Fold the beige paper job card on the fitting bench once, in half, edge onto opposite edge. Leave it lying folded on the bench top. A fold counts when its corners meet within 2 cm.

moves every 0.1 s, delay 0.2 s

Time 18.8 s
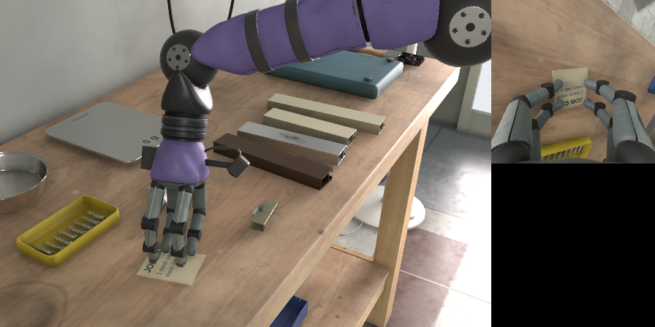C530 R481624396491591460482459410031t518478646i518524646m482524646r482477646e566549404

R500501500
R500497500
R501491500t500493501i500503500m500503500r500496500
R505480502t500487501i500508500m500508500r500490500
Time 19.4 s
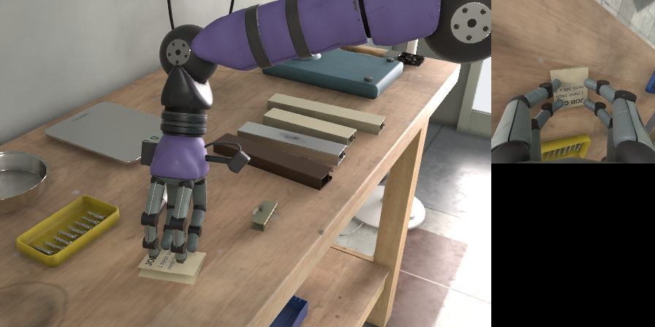C530 R483618396491591460481459411045t518468647i518528647m482528646r482471647e567545404

R516455507t500494499i500509500m500509500r500491500
R517454507t500487500i500515500m500515500r500486500
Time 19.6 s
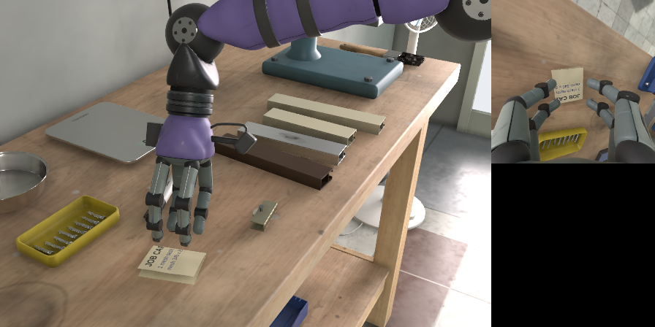C530 R486609398491591460482459411046t518468647i518530647m482530646r482470647e570537405

R515458507t500484500i500518500m500518500r500482500
R511469505t500483500i500519500m500519500r500482500
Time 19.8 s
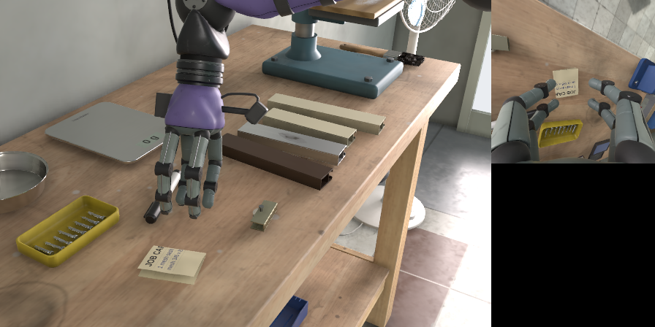C530 R489601399491591460482459411059t518462647i518536647m482536647r482463647e574529405

R507480504t500482500i500519500m500519500r500481500
R504490502t500484500i500519500m500519500r500481500
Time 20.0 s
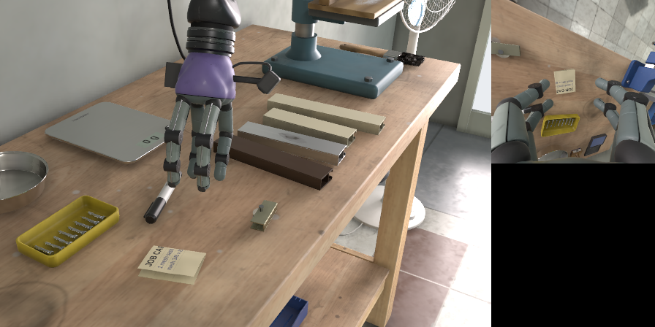C530 R491594400491591460482459411080t518451647i518548647m482548647r482452647e577524406

Rt500481499i500518499m500518499r500481499
R500500500t500488500i500514499m500514499r500485499
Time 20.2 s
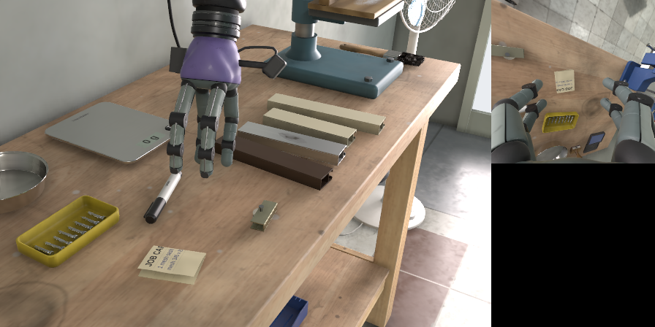C530 R492591401491591460481459411104t518440647i518560647m482560647r482441647e578523406

Rt500493500
Rt500496500i500504500m500504500
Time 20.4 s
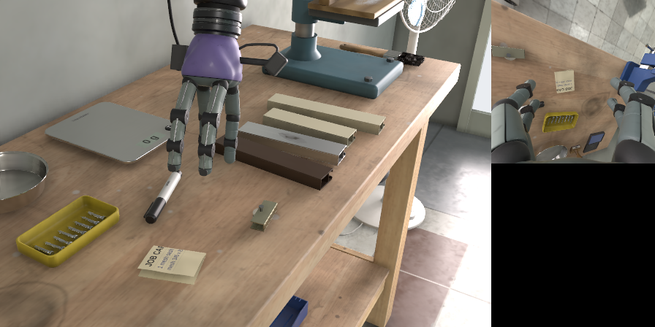C530 R492591401491591460482459411125t518429647i518570647m482570646r482429647e577523406

Rt500498499
Rt500499500
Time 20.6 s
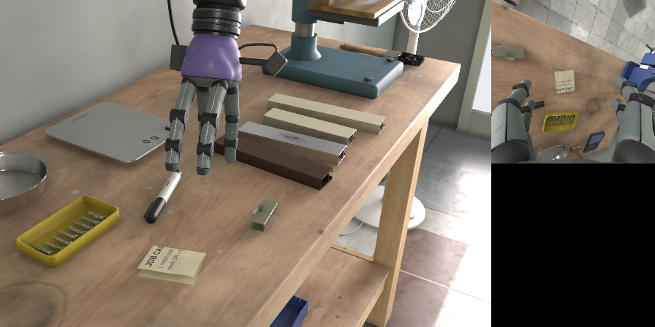C530 R492591401491591460482459411126t518427647i518574646m482574646r482426646e577523406

hold
hold
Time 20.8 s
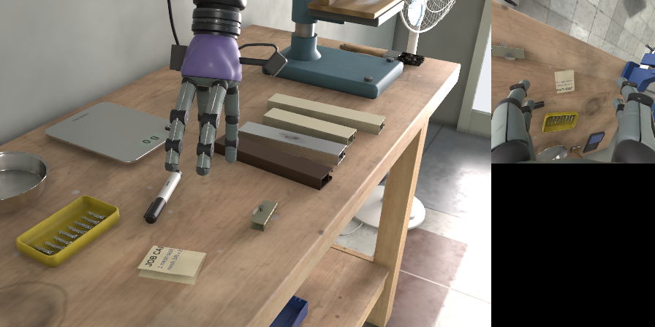C530 R492591401491591460482459411126t518426646i518574646m482574646r482426646e577523406

hold
hold
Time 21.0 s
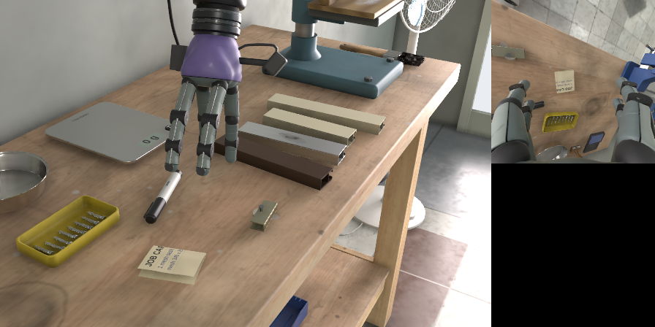C530 R492591401491591460482459411126t518426647i518574646m482574646r482426646e577523406

hold
hold
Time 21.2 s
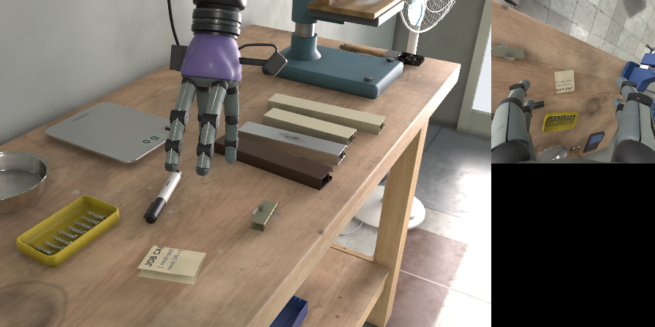C530 R492591401491591460482459411126t518426647i518574646m482574646r482426646e577523406

hold
hold
